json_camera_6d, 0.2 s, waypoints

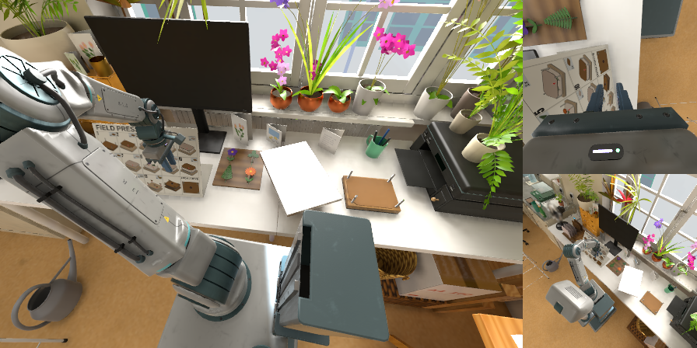R -325 -31 726, 0 61 80, -13 79 -60, 24. Base. Head -80 53. Camera 774, 0 -61 -79
{"arm": {"position": [-0.325, -0.031, 0.726], "rotation": [0.991, 0.107, -0.080, -0.134, 0.788, -0.601], "gripper": 0.024}, "base": [0.000, 0.000, 0.000], "head": [-1.400, 0.919]}

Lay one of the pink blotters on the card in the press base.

{"arm": {"position": [-0.327, -0.031, 0.727], "rotation": [0.990, 0.109, -0.087, -0.139, 0.786, -0.602], "gripper": 0.024}, "base": [0.077, 0.000, -0.003], "head": [-1.396, 0.919]}
